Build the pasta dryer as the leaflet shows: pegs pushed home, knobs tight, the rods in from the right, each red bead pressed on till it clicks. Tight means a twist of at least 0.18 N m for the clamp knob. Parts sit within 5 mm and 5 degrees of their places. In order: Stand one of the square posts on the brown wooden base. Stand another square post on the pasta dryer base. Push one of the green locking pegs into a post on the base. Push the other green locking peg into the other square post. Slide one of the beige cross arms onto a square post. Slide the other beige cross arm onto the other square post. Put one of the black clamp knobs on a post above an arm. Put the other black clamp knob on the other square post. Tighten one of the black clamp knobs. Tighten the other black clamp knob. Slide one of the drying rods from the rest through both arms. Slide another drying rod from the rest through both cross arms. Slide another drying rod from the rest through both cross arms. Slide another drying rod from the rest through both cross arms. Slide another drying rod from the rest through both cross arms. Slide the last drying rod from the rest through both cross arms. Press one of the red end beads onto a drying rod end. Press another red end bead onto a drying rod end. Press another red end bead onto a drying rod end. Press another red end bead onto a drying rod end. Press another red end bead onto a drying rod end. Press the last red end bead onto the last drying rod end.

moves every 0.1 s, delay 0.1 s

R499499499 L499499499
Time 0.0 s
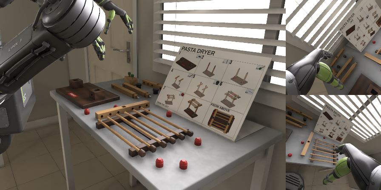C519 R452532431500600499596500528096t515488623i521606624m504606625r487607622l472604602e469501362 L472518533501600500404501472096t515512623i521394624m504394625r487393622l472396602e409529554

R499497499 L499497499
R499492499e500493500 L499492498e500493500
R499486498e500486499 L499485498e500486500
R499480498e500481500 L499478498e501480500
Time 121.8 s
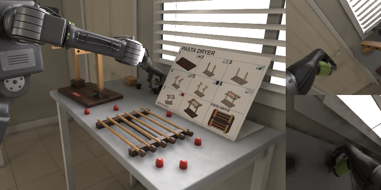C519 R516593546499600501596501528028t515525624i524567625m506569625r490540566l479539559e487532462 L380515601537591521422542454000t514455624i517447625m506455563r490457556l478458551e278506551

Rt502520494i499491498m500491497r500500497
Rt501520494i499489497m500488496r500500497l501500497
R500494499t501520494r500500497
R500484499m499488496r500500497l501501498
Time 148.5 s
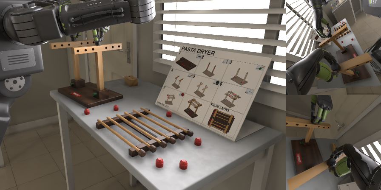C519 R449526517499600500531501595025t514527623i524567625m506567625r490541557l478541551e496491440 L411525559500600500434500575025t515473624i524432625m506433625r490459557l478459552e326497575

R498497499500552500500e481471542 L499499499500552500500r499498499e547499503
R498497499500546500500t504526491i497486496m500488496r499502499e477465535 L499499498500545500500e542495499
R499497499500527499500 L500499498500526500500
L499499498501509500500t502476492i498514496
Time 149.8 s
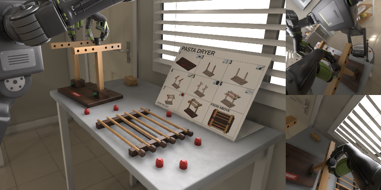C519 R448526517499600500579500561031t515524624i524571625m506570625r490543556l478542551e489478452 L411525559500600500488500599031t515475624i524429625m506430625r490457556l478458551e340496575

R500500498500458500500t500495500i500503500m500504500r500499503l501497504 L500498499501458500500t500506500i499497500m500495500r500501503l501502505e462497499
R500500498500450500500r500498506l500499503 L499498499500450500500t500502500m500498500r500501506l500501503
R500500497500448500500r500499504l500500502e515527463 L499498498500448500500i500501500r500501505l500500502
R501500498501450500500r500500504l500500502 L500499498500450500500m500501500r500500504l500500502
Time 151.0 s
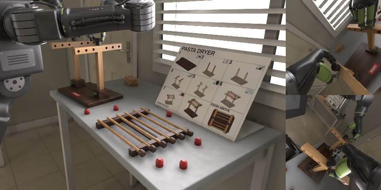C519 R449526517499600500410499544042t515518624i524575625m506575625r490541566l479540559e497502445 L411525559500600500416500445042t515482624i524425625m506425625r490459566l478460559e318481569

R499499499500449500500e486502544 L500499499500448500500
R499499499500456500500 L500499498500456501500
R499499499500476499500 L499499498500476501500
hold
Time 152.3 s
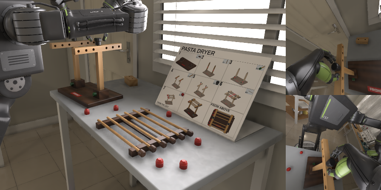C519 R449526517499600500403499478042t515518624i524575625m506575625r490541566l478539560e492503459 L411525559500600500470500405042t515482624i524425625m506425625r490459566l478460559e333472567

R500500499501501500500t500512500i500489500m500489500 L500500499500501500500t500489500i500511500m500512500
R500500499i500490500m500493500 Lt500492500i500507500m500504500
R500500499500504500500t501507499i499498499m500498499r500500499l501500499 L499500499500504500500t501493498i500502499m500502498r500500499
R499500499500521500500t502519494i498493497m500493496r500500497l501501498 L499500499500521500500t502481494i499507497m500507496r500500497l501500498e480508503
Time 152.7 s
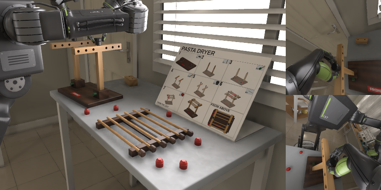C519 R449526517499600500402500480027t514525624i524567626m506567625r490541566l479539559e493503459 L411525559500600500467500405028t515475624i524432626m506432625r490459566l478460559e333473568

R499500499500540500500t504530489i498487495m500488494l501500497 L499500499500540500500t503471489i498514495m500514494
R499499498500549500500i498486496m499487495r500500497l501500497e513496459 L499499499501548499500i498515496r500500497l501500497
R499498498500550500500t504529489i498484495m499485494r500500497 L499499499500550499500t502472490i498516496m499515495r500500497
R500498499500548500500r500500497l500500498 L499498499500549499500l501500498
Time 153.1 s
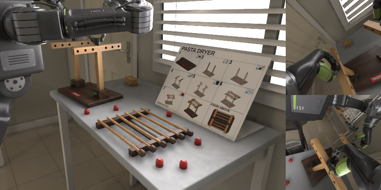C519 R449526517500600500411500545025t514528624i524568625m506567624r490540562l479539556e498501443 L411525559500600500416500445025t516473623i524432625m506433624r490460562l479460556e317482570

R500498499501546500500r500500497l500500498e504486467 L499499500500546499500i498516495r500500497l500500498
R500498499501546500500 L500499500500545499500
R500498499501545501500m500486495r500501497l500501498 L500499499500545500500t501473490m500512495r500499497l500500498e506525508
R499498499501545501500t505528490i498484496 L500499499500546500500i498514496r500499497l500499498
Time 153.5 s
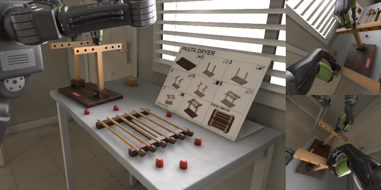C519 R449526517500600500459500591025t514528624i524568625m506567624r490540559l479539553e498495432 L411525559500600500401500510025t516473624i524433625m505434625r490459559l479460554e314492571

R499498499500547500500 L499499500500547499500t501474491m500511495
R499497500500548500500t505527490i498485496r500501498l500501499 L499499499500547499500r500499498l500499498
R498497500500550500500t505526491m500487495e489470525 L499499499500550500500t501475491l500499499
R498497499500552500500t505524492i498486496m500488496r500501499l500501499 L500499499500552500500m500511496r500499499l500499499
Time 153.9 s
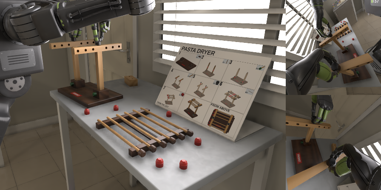C519 R449526517499600500529500596025t514527624i524568625m506567625r490542557l478541552e495484437 L411525559500600500432500574025t516473624i524432625m505434625r490458556l478459551e325498575

R499498499500552500500t504523492i498487496r499501499l500501499 L500499499500552500500e547502503
R499498499500547500500t504522493m499489496 L500499499500547500500e545498500
R499497499500529500500i498488497 L499499498500529500500
Rt504521493r500501500 L499499498
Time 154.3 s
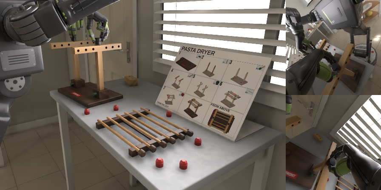C519 R449526517499600501580500560025t514527624i524568625m506567625r489543556l478542551e488475451 L411525560501600499489501599025t516473624i524432625m505434625r490458556l478458551e342498575

Rm500490496
Lt500475492i498514496r499499500
R499498498
Lt500477492i498513496m500511496
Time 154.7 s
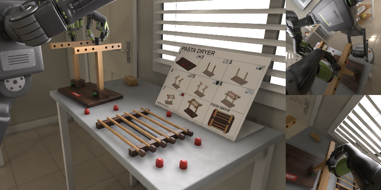C519 R449526517499600501580500559025t515527624i524568625m506567625r490543556l478542551e487474452 L411525559500600500490500599025t515473624i524432625m505434625r490457556l478458551e342498575

Rt501510498i499494499m500495499 Lt500489497i499506498m500505498
R499498499500499500500t500499500i500501500m500501500 L499499499500499500500t501500500i500499500m500500499r501501500
Rt500498500i500503500m500502500 Lt501502500i500498500m500498500
Rt500497500i500505500m500504500 Lt501504500i500496500m500496500
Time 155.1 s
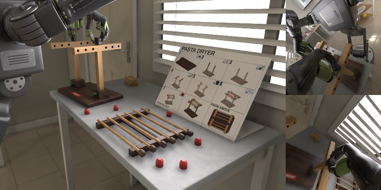C519 R449526517500600501580500560029t515525624i524570626m506568625r490543556l478542551e487474451 L411525559500600500489500599029t515475624i524430625m505432625r490458556l478458551e342498575

R500499499500487500500t500493500i500507500m500508500r500498502l500499502 L500499498500487500500t500507500i500493500m500492500r500501502l500501502
R500499499499467500500i500505500m500506500r500499503l500499503 L500499499501466500500r500501504l500501503e469496500
R500500498499453500500r500498507l501498506 L499498499501453500500i500498500m501496500l501502506
R500499497500449500500l501499504e519529460 L499497498500449500500r500501506l501501504
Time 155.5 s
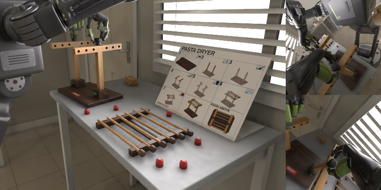C519 R448526517499600499549501587042t514518624i524576626m506575625r490541560l478540554e493481442 L411525560500600501449499586042t515482624i524424625m506425625r490459560l478460554e330497575

R501500497501449500500i500499500r500500502l500501503 L500498498500449500500l500500503
R501500498501450500500r500500502l500500502 L500499498500450500500r500500504l500500502
R501500499501452500500r500500502 L500499499500452499500e473490492
R500500500500453501500r500499503 L500499500500453499500r500500502l500500501
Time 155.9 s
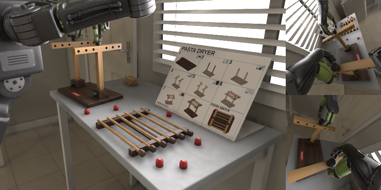C519 R449526516500600500476500597042t514518624i524575626m506575625r490541564l478540558e498492431 L411525559500600500404500528042t515482624i524425625m506425625r491460565l478460558e316494572

R500500500500453501500l501500501e503527514 L499499499500453500500l500500501
R500500499500452500500l501500501 L499499498500453500500
R500500498500452500500 L500498498500453500500l501501501e511479498
R499500499500451500500l500499501 L500498498500451500500
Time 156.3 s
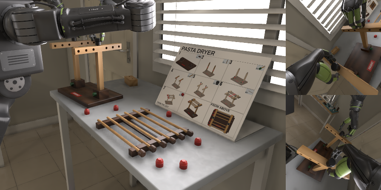C519 R449526517500600500419500558042t514518624i524575626m506575625r490540566l479540559e498501440 L411525559500600500408500460042t515482624i524425625m506425625r491460566l478461559e315487571

R499500499501449500500 L500499499500448500500
R499500499501448500500e487502542 L500499499500448500500e543473497
R499499499500451500500 L500499499501452500500
R499499499500469499500 L500498498501469501500
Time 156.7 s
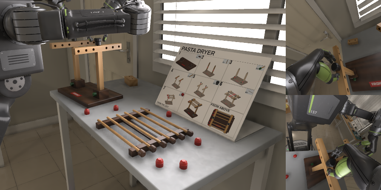C519 R449526517499600500401499486042t514518624i524575626m506575625r490540566l478539560e493503457 L411525560501600500461501408042t515482624i524425625m506425625r491460566l479461559e331476569

R499499499500489499500
R499499498 L499499498500498501500
R499499498
hold
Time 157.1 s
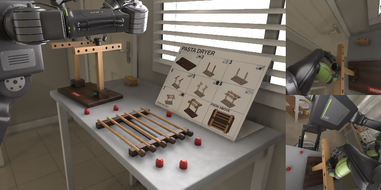C519 R449526517499600500403499477042t514518624i524575626m506575625r490540566l478539560e492503459 L411525559500600501470501404042t515482624i524425625m506425625r491460566l479461559e334475569

Rt501506500i499493500m500494500 Lt500495500i500505500m500505500
R500500499500501500500t501512500i499488500m500488500 L500500499500501500500t500489500i500511500m500511500
R500500499500502500500t500511500i500494500 Lt500489500i500511500m500511500
Rt499500500i500497500m500495500 Lt500497500i500501500m500501500
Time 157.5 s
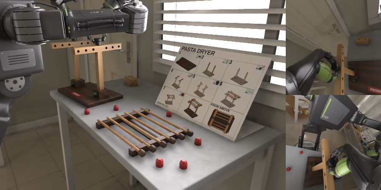C519 R449526517499600500402499478027t515524625i524568626m506566626r490540566l478539560e492503459 L411525559500600501470501405027t515476624i524433626m506433625r491460566l479461559e334475569

R499500499500504500500t501505499i499494499m500499499l501500499 L499499499500504500500t501486496i499505498m500504497r499500498l500499498
R499500499500521500500t502518495i499489497m500493497r500500498l501501498e507497483 L499500499499522500500t502474491i498511496m499509495r500500497l500500497
R500500499500540499500t503527491i498487495m500490495r500500497l501500497 L499499499499540500500t503471489i498515495m499513494r500500497l501500497e462519504
R500499498500549499500i498487495r500500497l501500497 L498499499500549499500t502473490r500500497l501500498
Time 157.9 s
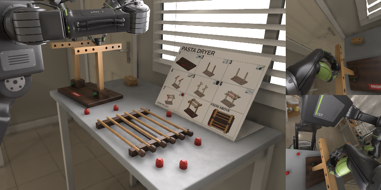C519 R449526517500600500400500509025t514525624i524566626m506565625r490540564l479539558e495502451 L411525559500600499442499419025t516472623i524432625m506433624r490460563l479461557e326479570

R499499498501552500500t504527491i498486495m500489495r500500497 L499499499501552499500t502472490i498517495m500514495r500500497l501499498
R500498499501551500500i498485495r500500497l501500498e507489461 L499499499500551499500r500500497l500500498
R500498499501549501500t505527491r500500497l500500498 L500499500500549499500r500500497l500500498
R500498499501547501500t505526491i497485496r500500497l500500498 L500499500500547499500
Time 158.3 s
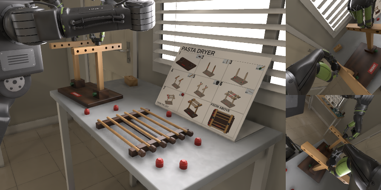C519 R449526517500600500433500575025t514526624i524566625m507565625r490540561l479539555e498498435 L411525559500600500402500480024t516473624i525433625m506433624r491460560l479460554e314490571

R500498499501547500500 L500499500500547499500t502473490i497515496m500513496r500499497l500499498e506521506
R499498499500548500500t504524492i498486496m499490496r500501498l500501498 L499499499500548499500
R498497500500548500500r500501498 L499499499500548500500t502474491m500512496l500499498
R498497500501548500500t504522493i498487496m499491497l500501498e491472517 L499499499500549500500t501476492i498514496r499499499l500499499
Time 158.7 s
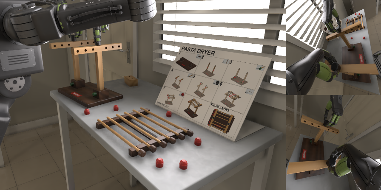C519 R449526517500600499497501600025t515526624i525566626m506565625r490540558l479540553e497490433 L411525559500600500413500549025t516473624i524433625m506433625r491459557l479459552e319497574

R499497499501551500500t504521493r500501499l500501499 L500499499500551500500m499511496
R499497499500552501500t504521494m500492497l500501499 L500499499500552500500t501477492i498513496r499499499e546504505
R498497499500552501500r500501499l500501499 L500500499500552500500t501478493m500510496r500499499e548498502
R499497499500543500500r499501499 L499499499500542499500m500510496r500498499
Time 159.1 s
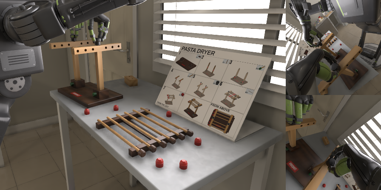C519 R449526517498600500568501574025t515526624i524566626m506565625r490541557l478541551e491477447 L411525559500600500472500596025t515473624i524433625m506433625r490458556l478459551e337499576

R499497499500522499500t503520494r499501499 L499499498500522500500e519495498
R498498498499507499500
Lt501477492m500511496
Rt504521493r500501500 Lt502475492i498514496
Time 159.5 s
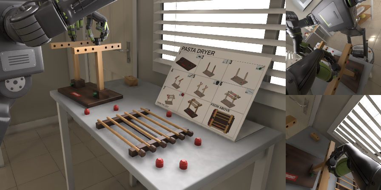C519 R449526517500600500581500559025t515526624i524566626m506565625r490542556l478542551e487475452 L411525559500600500491500600025t515473624i524433625m506433625r490457556l478459551e342497575

hold
Rt502512497i499493498m500495498 Lt501486496i499508498m500506498
R500498499500499500500t500501500i500499500m500499500r500499500 L499499499500499500500t500499500i500501500m500501500
R499498499500498500500t500498500i500502500m500502500 Lt500502500i500498500m500498500
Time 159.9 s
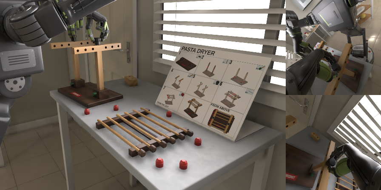C519 R449526517500600500581500559026t516525624i524567626m506565625r490542556l478542551e487475452 L411525559500600500490500599026t515474624i524432625m506433625r490457556l478459551e342497575

R499498499t500497500i500504500m500504500 Lt500503500i500496500m500496500
R500498499500490501500t500493500i500509500m500509500r500500502l500499501 L500499499501490500500t500507500i500493500m500492500r500501502l500501502
R500499499500471501500i499508500m500508500r500500504l500499504e515513474 L500499499501470500500t500507500m500493500r500503503
R500500498500456500500t500497500i499504499r500499503l501498504 L500498498500455500500t500504500m500496500r500502506l500502505
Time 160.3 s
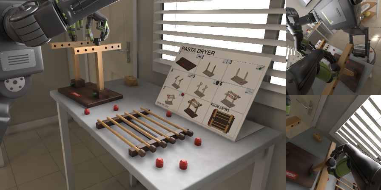C519 R449526517499600500566501575041t515518624i524575626m506574625r490542558l478541552e490477447 L411525560500600501469499595040t515481624i524426626m506425625r490458558l478459553e336497575

R500500497500450499500r500499506l500500504 L499498498500449500500i499499500r500501505
R500500497501449500500i500499500l500500502 L499499498500449500500
R501499498501450500500r500500504l500500502 L500498499500451499500r500500502l501500502e464491492
R501500499500451500500r500500502 L500498499500452499500r500500502
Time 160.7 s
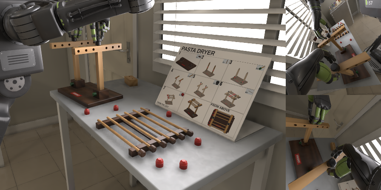C519 R449526516500600500498500600042t515518624i524575625m506575625r490541564l478540556e497489433 L411525559500600500413500549042t515482624i523425626m506424625r490459563l478461557e319495573

R500500500500452500500r500500502l501500502 L500499499500452500500r500500502l501500502
R500500500500452501500e504528510 L499500499500452500500r500500502l500500502
R500500499500453501500 L500499499500453500500
R500501499500452500500l500499501 L500498499500452500500
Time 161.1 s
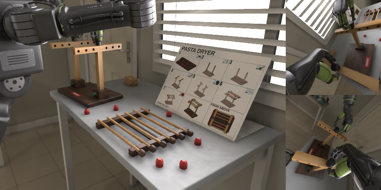C519 R449526517499600499433500574042t515518624i524575626m506575625r490541566l479540558e499500436 L411525559500600500402500480042t515482624i523425626m506424625r490459565l478461559e313490571

R499500499501451500500 L500498498500451500500e520477499
R499499499500449500500 L500499498500449500500
R499499498500448500500e488501542 L500499499500448500500
R499500499500449500500l501500501 L500499499501449501500
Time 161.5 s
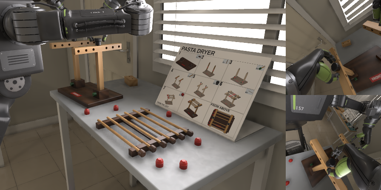C519 R449526517499600500400499508042t515518624i524575626m506575625r490540566l478539559e495503452 L411525559501600499442500419042t515482624i523425626m506424625r490459566l478461560e325480570

R499499499500465500500 L500498498501465501500e535480495
L499499498500485501500
R499499498500498499500
hold
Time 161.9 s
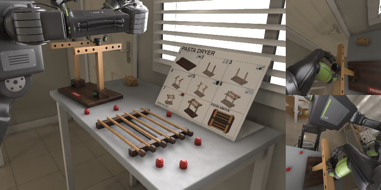C519 R449526517499600500403499477042t515518624i524575626m506575625r490541566l479539560e492503459 L411525560501600500471500404042t515482624i523425626m506424625r490459566l478461560e334475569

hold
L500499499
Rt500509500i500490500m500491500 Lt500491500i500510500m500509500
Rt500512500i500488500m500489500 L500500499500501500500t500489500i500512500m500512500
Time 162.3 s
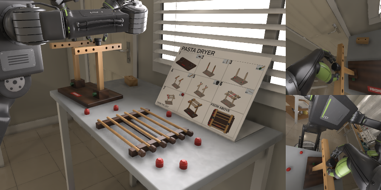C519 R449526517499600500403499477038t515520624i524573626m506573625r490541566l479539560e492503459 L411525559500600500470500404038t515480624i523427626m506427625r490459566l478461560e334475569

R499500499501501500500t500503500i500498500m500498500 Lt500498500i500502499m500502500
Rt501509498i499496499m500498499r500500499l500500499 L499500498500501500500t501490498i500505499m500503499r500500499l501500499
R500500498500508500500t502521493i498490496m500493496r500500497l500500497 L499500498500509500500t502477493i499510496m500507496r500500497l501500497
R500499499500527500500t503530489i498484495m500487495e509498478 L499499499500527500500t503469489i498516495m500514494
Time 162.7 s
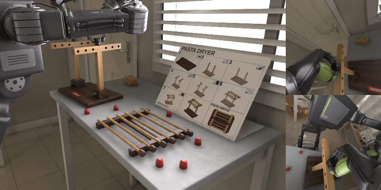C519 R449526517499600500402499483026t515527624i523568625m506568624r490541565l479539558e493503458 L411525559500600500465500406026t516473624i524432625m506432625r490459564l479461558e333476569

R500499499500544500500r500500497l501500497 L499499499500543500500i498516495r500500497l501500497
R499499498500551500500t504529490i498482495m499486495r500500497e513494456 L499499499500551499500i498517495m499514495r500500497
R499498498500552500500l501501498 L499499499500552499500l500500498
R500498499500550500500t505529489r500500497l500500498 L499499500500550499500r500500497l500500498
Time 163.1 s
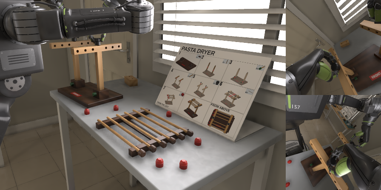C519 R449526517500600500414500551025t514527624i524567625m506567624r490540561l479539555e498501441 L411525559499600500413499451025t516473624i524433625m506433624r490460561l479461555e317486571

R500499500501548500500t505528490i498484495m500488496l500500498e502485471 L500499500500548499500
R500498500501548500500t505527490i498485495r500501497l500500498 L500499500500547499500m500512495r500499497l500499498
R500498499501548500500t504525491i498486495m500489496l500501498 L499499500500547499500t502472490m500512496l500499498
R499498499501548500500t504524492i497487496m499490496r500501498 L499499500500548499500
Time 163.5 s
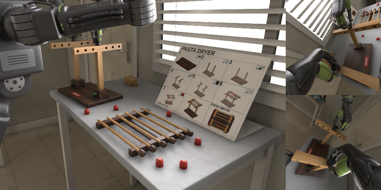C519 R449526517500600500468500595025t514527624i524567625m506567624r490541558l479540553e498494431 L411525559500600500402500520025t516473624i524433625m505433624r490459558l479460552e315494572

R499498499500548501500r500501498l500501499 L500499499500548499500t502474491i497515496m500511496r500499499l500499499
R498497500500549501500i498487496l500501499e490472522 L500499499500549499500
R498497500500550500500r499501499 L500499499500551500500t501475491r499499499l500499499
R498497499500552500500t505524492r499501499l500501499 L499499499500553500500r499499499l500499499
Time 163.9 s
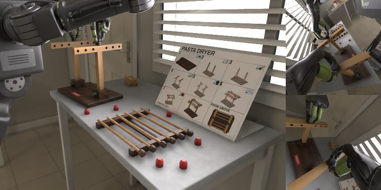C519 R449527517499600500539501592025t514527624i524567625m505567624r490542556l478541551e494483439 L411525559500600500441500581025t516473624i523432625m505433625r490458557l478459551e328498575

R499497499500552500500e477471543 L499499499500552500500t501476492i499515496m500510496e548499501
R499497499500538500500 L499499498500537500500
R499497498500516499500 L499499498500515500500i498514496
Lt501477492
